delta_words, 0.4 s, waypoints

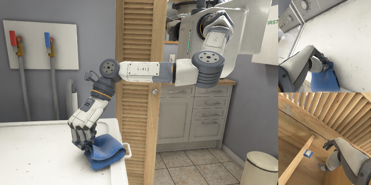R -143 86 1127, -98 12 -16, 16 1 -99, 59, tips 15 10 124, 24 84 126, 6 83 125, -10 40 66, -22 39 59. L -141 279 438, 7 99 7, 66 -10 75, 1, tips 13 -35 125, 24 -49 125, 6 -52 127, -10 -40 61, -21 -39 55. Camera 1256, 1 26 96, 100 -4 0

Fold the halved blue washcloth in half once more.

R right 0 open 1t500499500i500500500m500500500r500500500l500500500 L right 6 up 18 away 13 tipaway 4 cw 4 tipright 4 close 1t502483495i497507497m500509495r500499496l500499497
